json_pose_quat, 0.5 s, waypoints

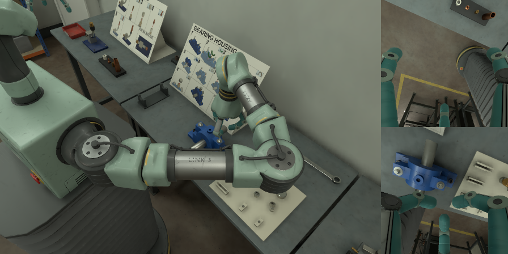R 413 -305 156, 0 0 -100, -37 -93 0, 29, tips 0 -22 132, 20 11 132, -19 11 132. L 378 554 325, 0 0 -100, 65 -76 0, 142, tips 0 82 147, 71 -41 147, -71 -41 147. Base. Camera -93 -565 792, 52 41 -75, 62 -78 0
{"right": {"position": [0.413, -0.305, 0.156], "rotation": [0.001, -0.982, 0.187, 0.001], "gripper": 0.029, "thumb": [0.000, -0.022, 0.132], "index": [0.020, 0.011, 0.132], "middle": [-0.019, 0.011, 0.132]}, "left": {"position": [0.378, 0.554, 0.325], "rotation": [0.001, 0.938, 0.346, -0.001], "gripper": 0.142, "thumb": [0.000, 0.082, 0.147], "index": [0.071, -0.041, 0.147], "middle": [-0.071, -0.041, 0.147]}, "base": [0.000, 0.000, 0.000]}

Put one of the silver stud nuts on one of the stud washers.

{"right": {"position": [0.373, -0.482, 0.134], "rotation": [0.001, -0.948, 0.319, -0.001], "thumb": [0.000, -0.023, 0.132], "middle": [-0.020, 0.011, 0.132]}}
